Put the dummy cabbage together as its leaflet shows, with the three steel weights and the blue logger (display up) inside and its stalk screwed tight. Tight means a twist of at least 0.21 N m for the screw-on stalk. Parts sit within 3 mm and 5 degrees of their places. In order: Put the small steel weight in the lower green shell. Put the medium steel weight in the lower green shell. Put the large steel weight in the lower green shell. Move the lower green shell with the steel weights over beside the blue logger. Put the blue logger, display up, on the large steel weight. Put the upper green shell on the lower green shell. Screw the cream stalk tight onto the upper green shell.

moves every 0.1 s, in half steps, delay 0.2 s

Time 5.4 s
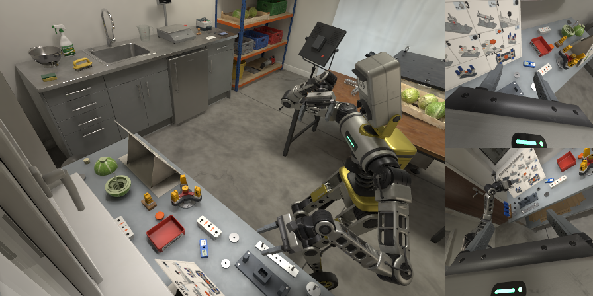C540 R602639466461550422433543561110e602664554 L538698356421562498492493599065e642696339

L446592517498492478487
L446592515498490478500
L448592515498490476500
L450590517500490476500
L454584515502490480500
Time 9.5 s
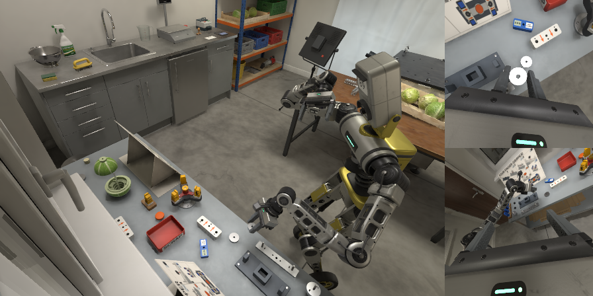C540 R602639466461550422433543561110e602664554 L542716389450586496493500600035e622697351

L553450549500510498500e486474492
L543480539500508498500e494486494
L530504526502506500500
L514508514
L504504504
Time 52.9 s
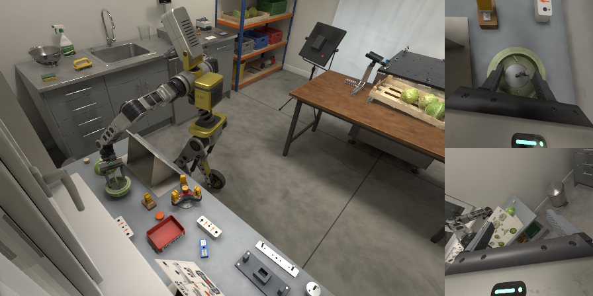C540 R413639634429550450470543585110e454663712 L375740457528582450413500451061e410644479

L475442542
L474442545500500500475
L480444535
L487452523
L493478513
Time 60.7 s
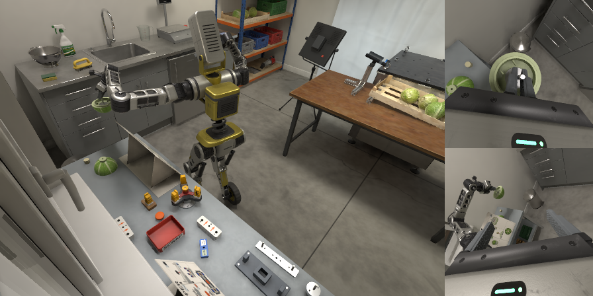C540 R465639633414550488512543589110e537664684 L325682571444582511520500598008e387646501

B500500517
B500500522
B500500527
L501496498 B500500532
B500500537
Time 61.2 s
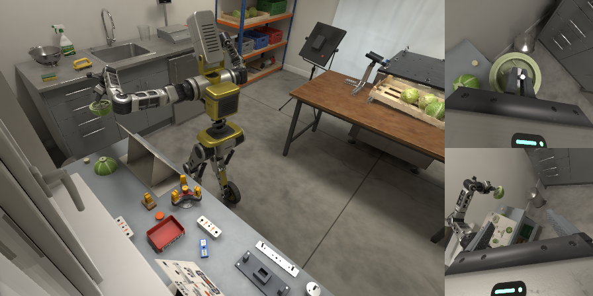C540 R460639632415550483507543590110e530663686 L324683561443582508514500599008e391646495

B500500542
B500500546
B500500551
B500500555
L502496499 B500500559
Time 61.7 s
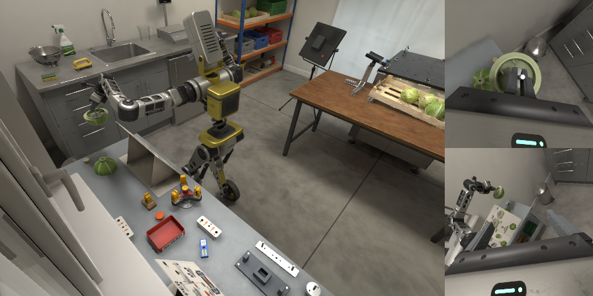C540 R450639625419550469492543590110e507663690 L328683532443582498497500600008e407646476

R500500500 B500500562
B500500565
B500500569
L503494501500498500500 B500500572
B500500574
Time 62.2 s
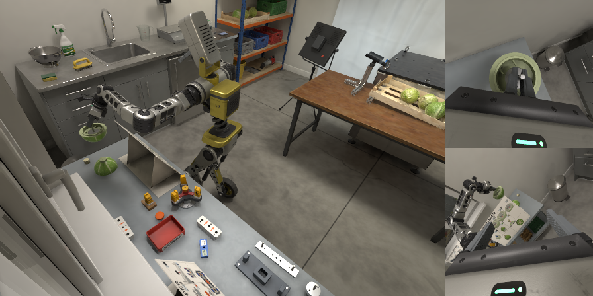C540 R438639612429550450471543585110e477663689 L341683493445582485474500596008e432646457

L502496499 B501500577
B501500579
B500500581
B500500582
B500500583
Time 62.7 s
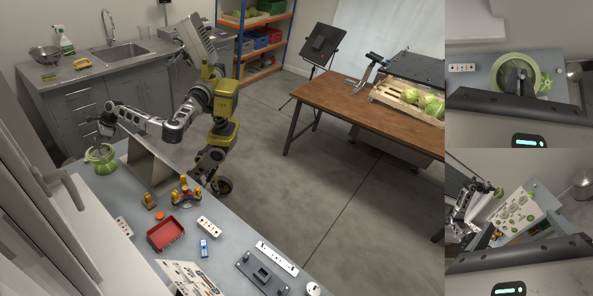C540 R428639595444550433449543575110e449663681 L366683455451582470449500586008e460646445

B500500583
B500500584
B501500585
B501500585
B500500584
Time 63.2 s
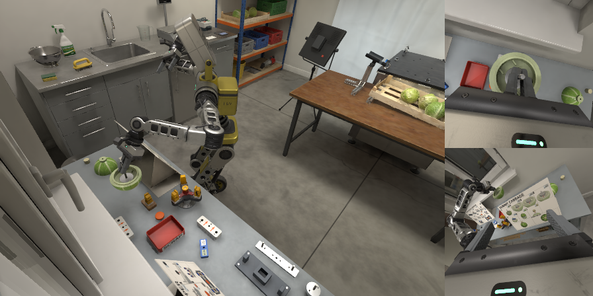C540 R423639570471550418427543552110e409663655 L414683417464582455422500562008e510646440

B500500582
B500500581
B500500580
B500500579
B501500577
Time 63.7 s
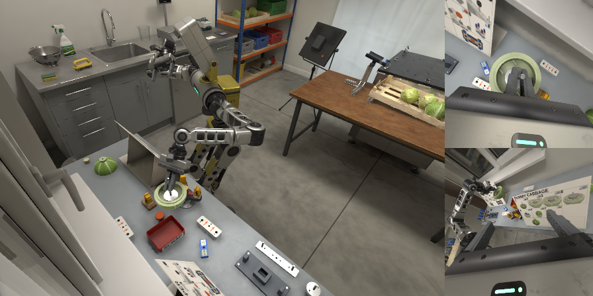C540 R426639547499550413414543526110e386663623 L466683398480582446406500534008e549646451

B501500574
B500500571
B500500568
B500500565
B500500562
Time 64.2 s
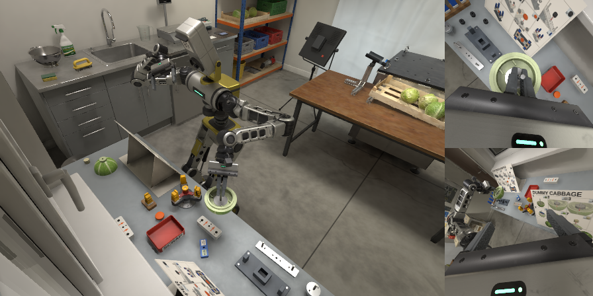C540 R434639529521550416410543503110e377663596 L511683396495582443400500509008e575646466

B500500558
B500500554
L497496502 B500500550
B501500546
B501500541
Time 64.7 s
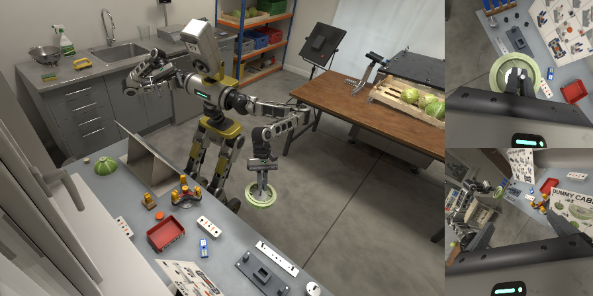C540 R446639515542550424412543480110e373663563 L554683406510582444401500484008e599646491

B500500537
B500500532
B500500527
L498494501 B500500521
B500500516
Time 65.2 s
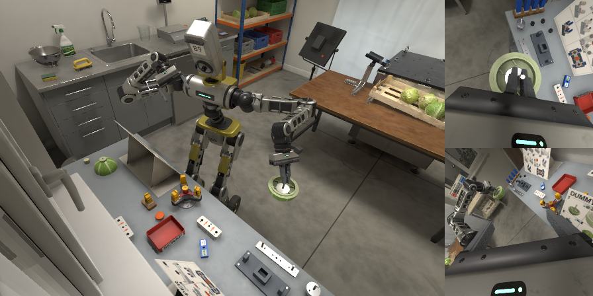C540 R454639508552550431416543468110e375663547 L577683416518582446405500469008e609646506

R499500503 L496496500498502501500 B500500511
L497496499 B500500507
hold
hold
hold
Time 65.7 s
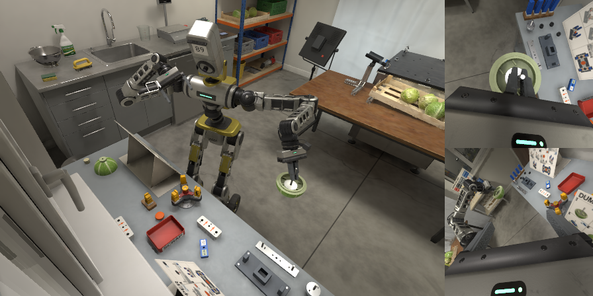C540 R457639506555550433417543464110e376663542 L583683420519582446406500466008e611646510

L480512493500508500500
L457528481500518500500
L438546472500528500500
L425554467500534500500
L421558466500536500500
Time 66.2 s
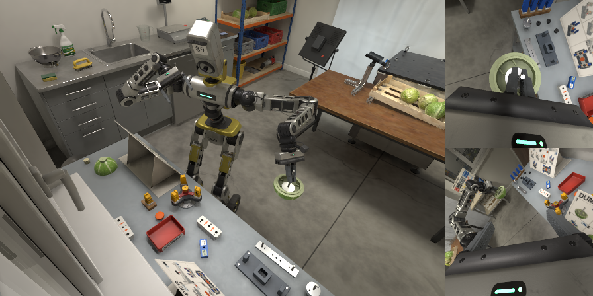C540 R457639506555550433417543464110e376663542 L577687416514582444403500475008e610650505

L418558465500538500500
L418558465500538500500
L418558465500536500500
L418558465500536500500
L418558465501538502500
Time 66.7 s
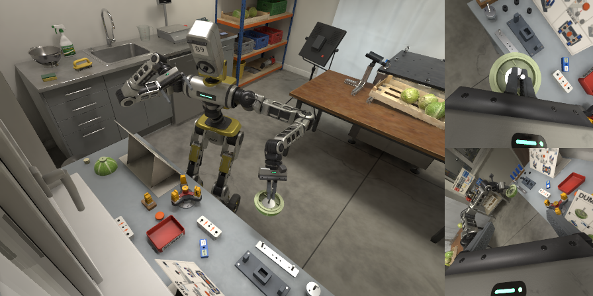C540 R457639506555550433417543464110e376663542 L557703407496582443400500506008e605661495

L419558467500538500500
L421558468498536501500
L432558472498532501500
L448556481500524500500
L472552490500514500500
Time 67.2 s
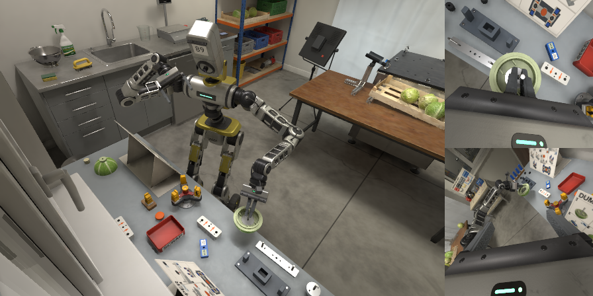C540 R457639506555550433417543464110e376663542 L533723397475582448410500543008e590680482

L490546498
L501534502
L501518502
L501504502
hold
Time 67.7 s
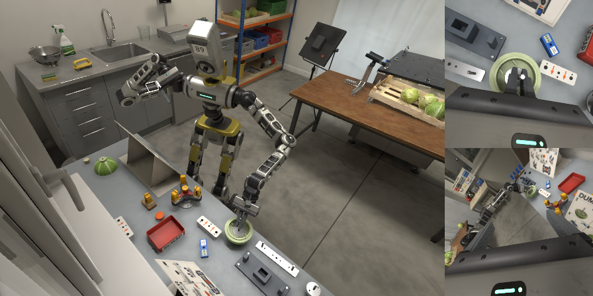C540 R457639506555550433417543464110e376663542 L528737395471582451414500551008e585685481

hold
hold
hold
L500500500500500500524
hold
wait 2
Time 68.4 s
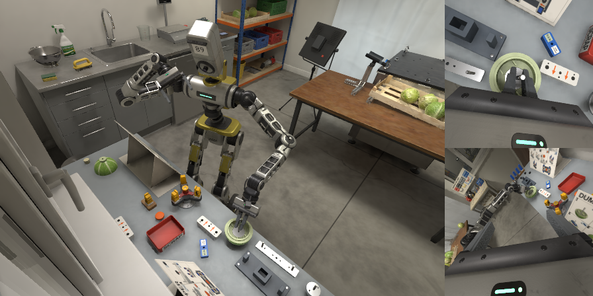C540 R457639506555550433417543464110e376663542 L528737395471582450414500551032e585685481

L506492508
L512472519
L517452530
L519438535
L514426529501496502500
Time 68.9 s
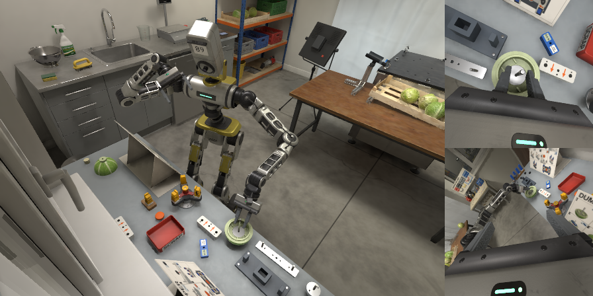C540 R457639506555550433417543464110e376664542 L530731398471582450414500551032e590681483

L505414517501490502500
L482430499498482501508
L452468473496474500500e455514460
L426504458496470502500e425536447
L416520451496470502500
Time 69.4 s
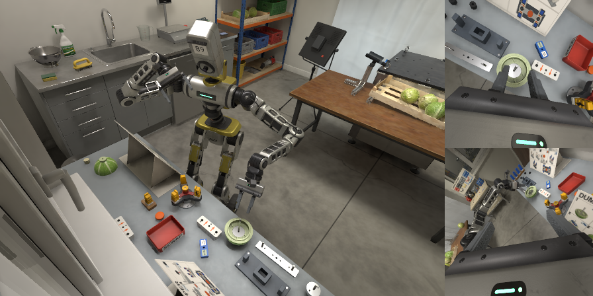C540 R457639507555550433417543464110e376664542 L527714400477581445408500539040e590677481

L415532453496470500510
L417540453496470500500
L420550456494470501500
L429560461494468500500
L438570467496468500500e396516485
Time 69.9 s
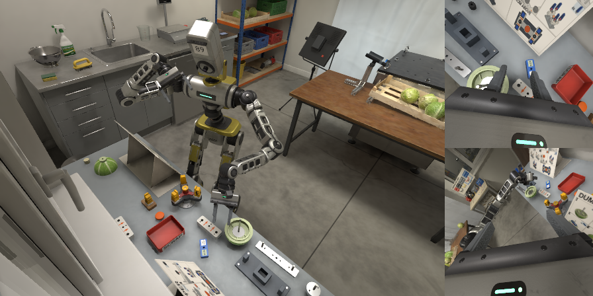C540 R457639506555550433417543464110e376663542 L504723387493578438401500511050e562687469

L447578472496472500500e405498486
L462570477496476500500e418490491
L476554484496482500500e438490498
L488534492496490500500e461496499
L497514497498496501500
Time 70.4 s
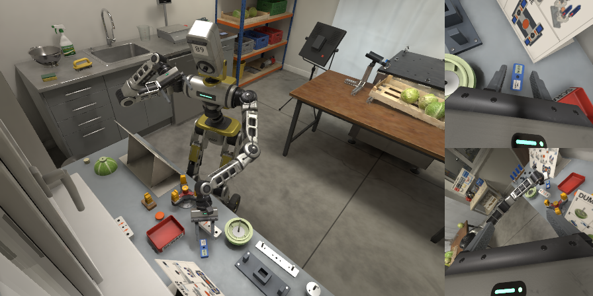C540 R457639506555550433417543464110e376663542 L492741380509576436401500486050e537687466

hold
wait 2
L500502500
L501504497
hold
hold
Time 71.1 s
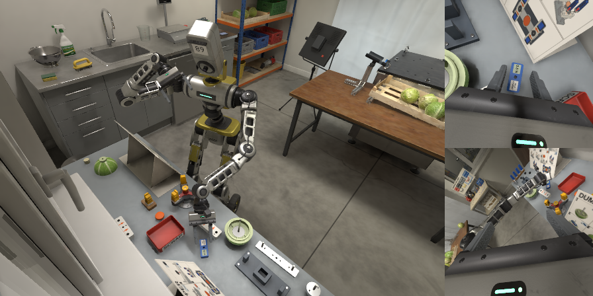C540 R457639506555550433417543464110e376663542 L491742380510575435401500484050e535687466

hold
L500516500
L500532500e489498500
L501542502e484496498
L500542500500498500500e477500503
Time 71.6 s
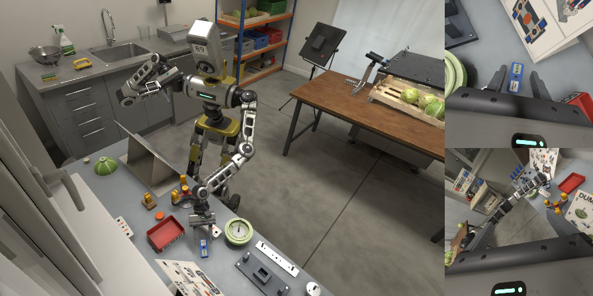C540 R457639506555550433417543464110e376663542 L491745379510576435401500484050e534688466

L500538500e476506506
L500528500e483504505
L501518502e488502503
L500510500500500500460e490500502
L500506500500500500460
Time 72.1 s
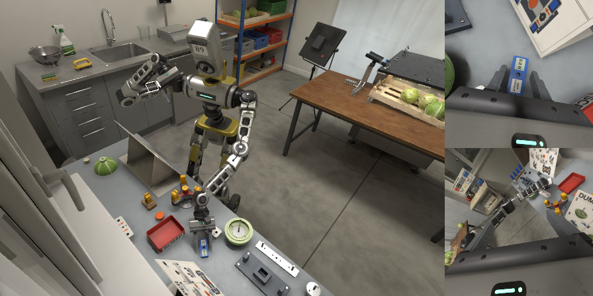C540 R457639506555550433417543464110e376663542 L491755379511575435401500483050e528688467

L500504500500500500467
hold
hold
R477510497501500502500
R451520497500498504492
R427528496500498506500
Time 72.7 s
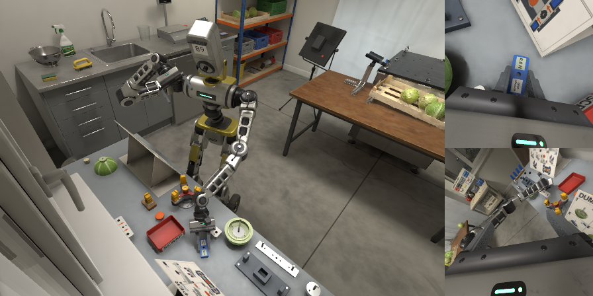C540 R455640506555550433417543464110e375665544 L491756379510576435401500484032e528688467

R413534494501498508500
R405538492502498510500
R403538491502498510489e493552570
R403540491500498511500e501546563
R403540491500498511500e504538555
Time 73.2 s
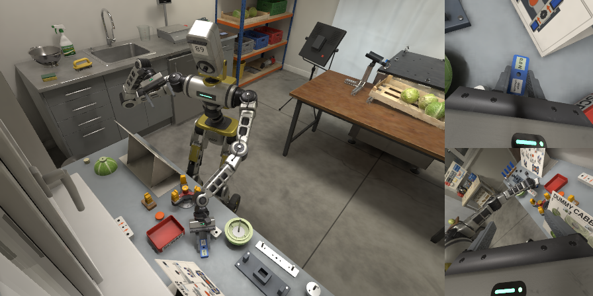C540 R431649505553555435415537462091e371680564 L491756379510576435401500484032e528688467

R401538492502498510500e504530546
R401538492502498510490
R401540492502498510500
R401540492502498510500
R403540491500498511500e497492538
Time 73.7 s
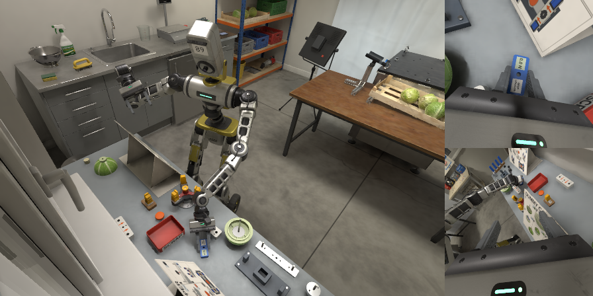C540 R404660503550560437413530460081e372688576 L491756379510576435401500484032e528688467

R403538491500500511489e494486537
R401538492500500511500
R401540492502498510500 L500500500
R402540489502498510500e489472511 L500478500
R403538491502498510490 L503450501
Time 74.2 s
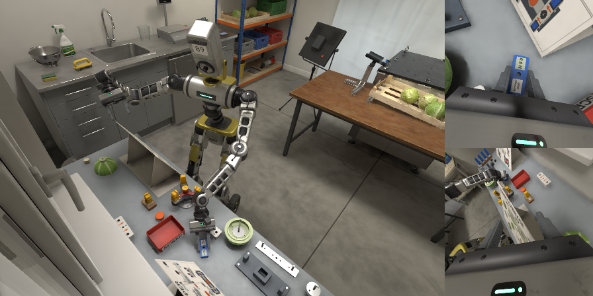C540 R377671501545564438412522458070e371686583 L491756379510576435401500484032e528688467

R404540493501498513500 L513424510500498500500
R407548491501498513494 L525414522502494499500
R416560492500498511500 L542420539502492499500
R426572494500498511500 L557432552500492500500
R443584494501500513500 L564440560500492500500
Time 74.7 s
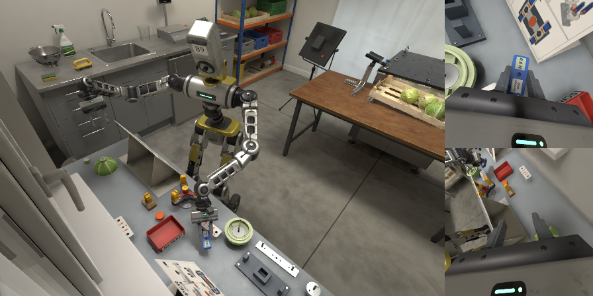C540 R351684500541569440411514456054e369681580 L496737384513576436402500480032e545681463

R458594494501500513500 L565440561500492500500
R476602495501498513500 L568440563502492499500
R488604498500498511500 L567442561502492499500
R496600500500498511500e517538508 L564450558500492500500
R497594499501498508500 L558462556502494499500
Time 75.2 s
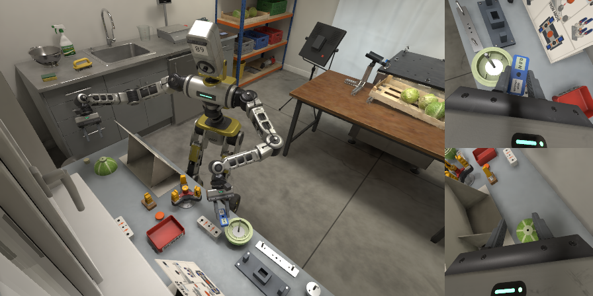C540 R341707499535573441411506454054e371685580 L513722400517575437403500474032e566675466

R499574498501498508500 L544486542502494499500e544484521
R500550500 L529508527e525490513
R500524500 L514512513
R500508500 L506504504
hold
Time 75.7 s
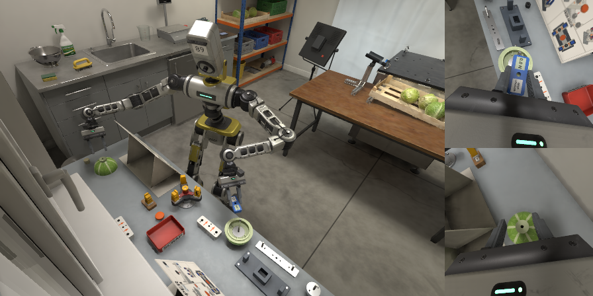C540 R340727499531575442412500453054e374693581 L525717411520576438405500470032e580670472

hold
L507504480
L511506460
L514506451
L516504450
L515504454
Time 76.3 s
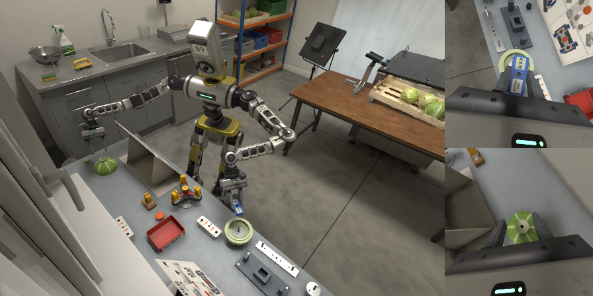C540 R340728499531575442412500453054e375693581 L526718407520576438405500470032e580671472

L512504462
L506502478
hold
hold
hold
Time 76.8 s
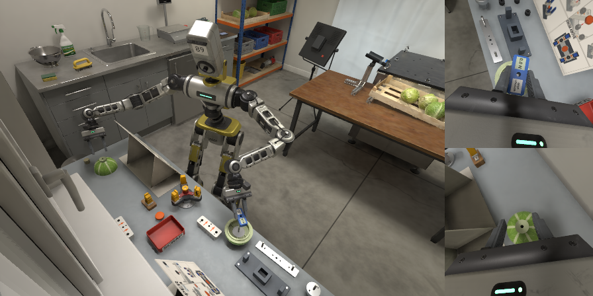C540 R340728499531575442412500453054e375693581 L530719396520576438405500470032e578671470

L502506499
L502512499
L500514500
L501512502
L501508502
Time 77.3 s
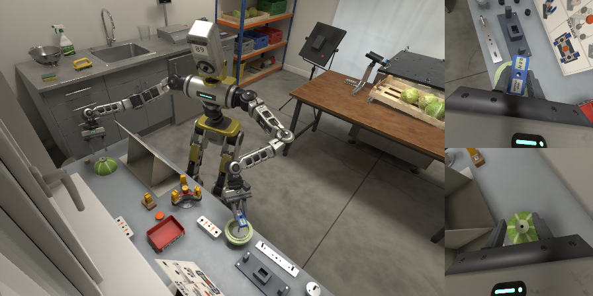C540 R340728499531575442412500453054e375693581 L530721396520576438405500470032e578672471

L500502500
hold
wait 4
L498498501
hold
hold
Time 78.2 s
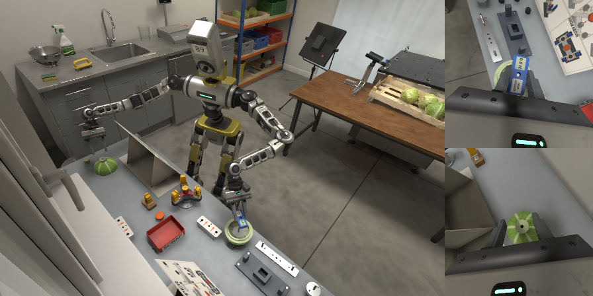C540 R340728499531575442412500453054e375693581 L530722396520576438405500470032e578672471

hold
L503520501
L503542501
L500554500
L500554500
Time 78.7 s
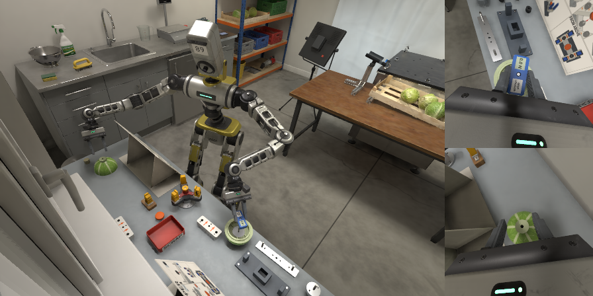C540 R340728499531575442412500453054e375693581 L530726396520576438405500470032e578674471

L498554501
L500552500
L500544500
L501534502
L500524500
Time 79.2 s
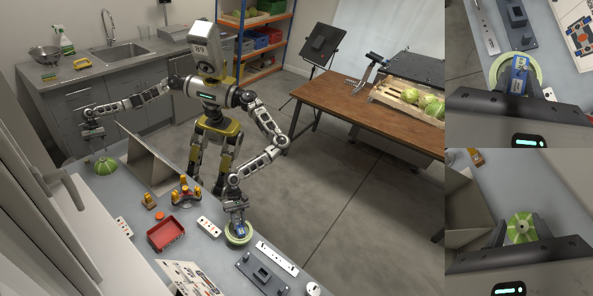C540 R340728499531575442412500453054e375693581 L530741396520576438405500470032e575679471

L500520500
hold
hold
L500500500
hold
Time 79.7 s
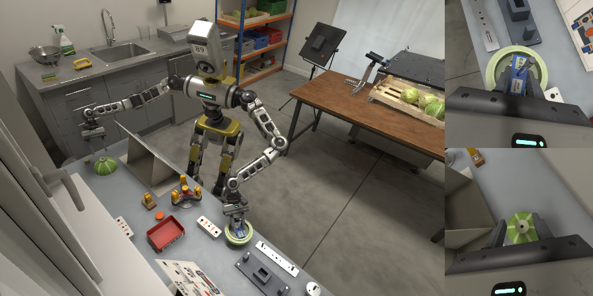C540 R340728499531575442412500453054e375693581 L530745396520576438405500470032e574681471

L500500500500500500515
L500500500500500500509
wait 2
L500496500
L499480503
L498458505e510478498
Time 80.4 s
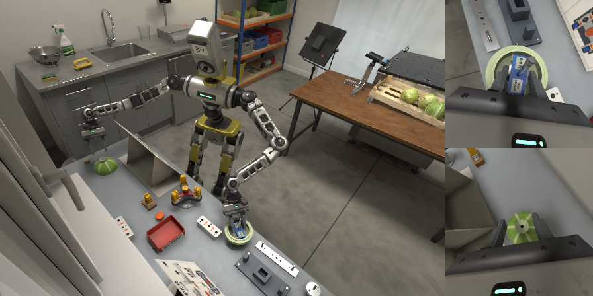C540 R340728499531575442412500453054e375693581 L530745396520576438405500470041e574681471

L492446523e514472498
L489444541
L486448549
L486456549500502500500
L487468542502514499500
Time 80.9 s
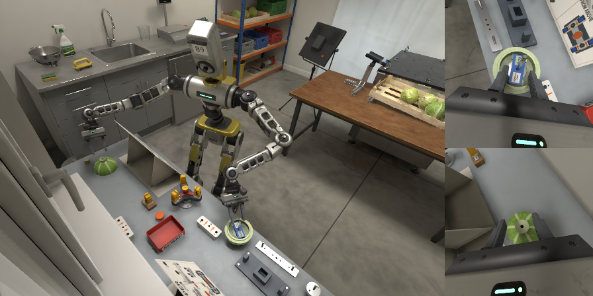C540 R340728499531575442412500453054e375693581 L528732403520576437405500470041e578676472

L487476536506526500500
L489484535509530501500
L491490534507532501500
L492498532507532501500
L491504530507532501500
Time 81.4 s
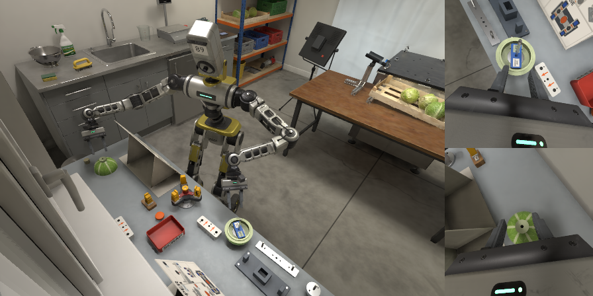C540 R340728499531575442412500453054e375693581 L524725414507578438401501489041e585672475

L491512525506530499500
L493516520506524500500
L498510512504512500500
L500504504
hold
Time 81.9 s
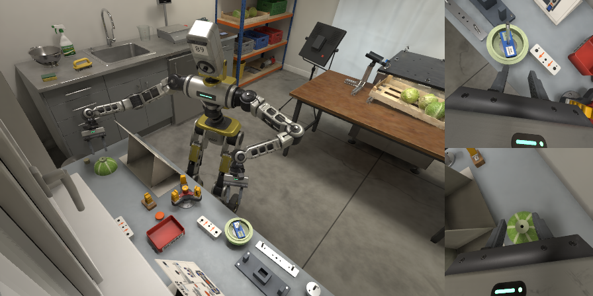C540 R340728499531575442412500453054e375693581 L522727421491582443401500515041e592669480

L500500500500500500500
R500502500
R500516500
R500532500
R500542500
R500544500
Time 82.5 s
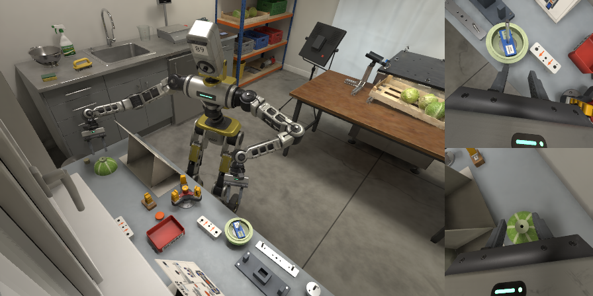C540 R340729499531575442412500453054e375694581 L522727421491582443401500516041e592669481

R501538502
R500530500
R500520500
R500510500501500502460
R500506500501500502460
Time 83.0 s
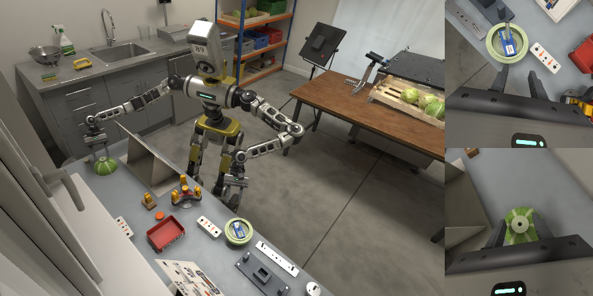C540 R340740499531575442412500453054e377697579 L522727421491582443401500516041e592669481

R500504500500500500461
hold
hold
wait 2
R498478501
R498450501500504500500
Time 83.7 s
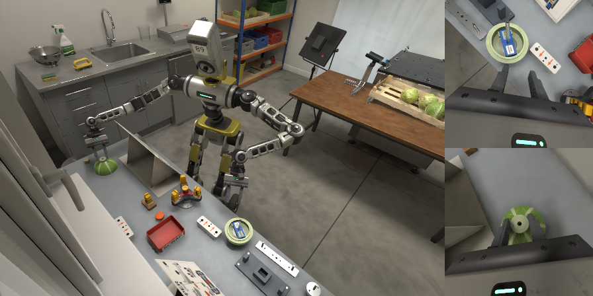C540 R340741499531575442412500453037e377697579 L523727421491582443401500516041e592669481

R494422496498514501500
R499414487500526500500e494486526
R516424461500532500500
R537442432500532500500
R548452419500532500500
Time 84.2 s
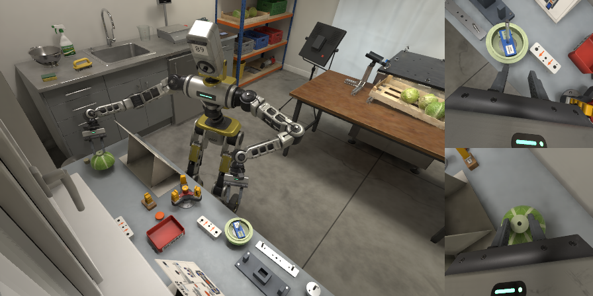C540 R340726498524576439407500463037e375694584 L522727421491582443401500516041e592669481

R548450419497534499500
R549450421497534499500
R552450422500532500500e509508435
R556450426500532500500
R560450431499534498500
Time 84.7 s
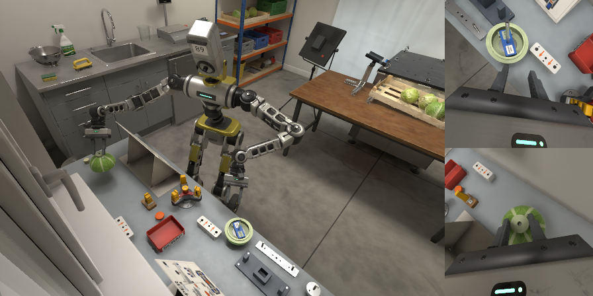C540 R352712477504576435400499493037e375694576 L522727421491582443401500515041e592669481

R565450438499534498500
R571450442498534501500
R574452449498534501500
R578452454499532498500
R580450458499532498500e528464418
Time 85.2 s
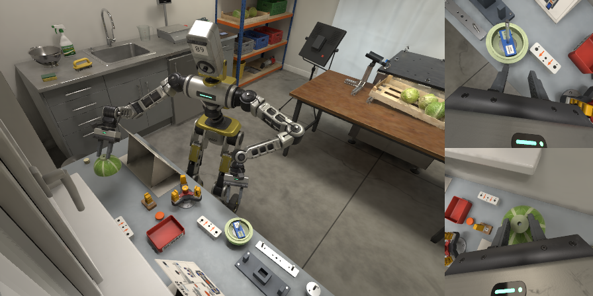C540 R371697457481575437404499528037e381693551 L522727421491582443401500515041e592669481

R583452460500532500500e522442423
R583458460500534500500e524430424
R579468462499534498500e532430428
R569494464499532498500e539444438
R556522468500530500500e540462451
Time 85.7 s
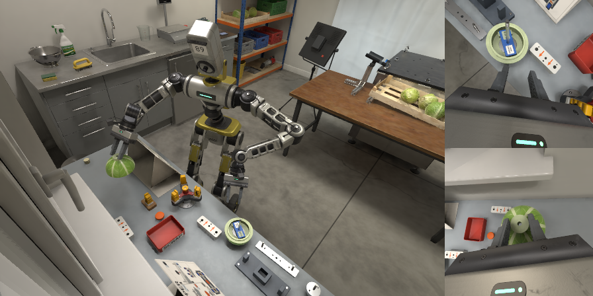C540 R393684445462575446418499557037e389678529 L522727421491582443401500515041e592669481

R537534475500524500500e532478467
R522532484499516498500e520488481
R510520493499508498500e508494492
hold
hold
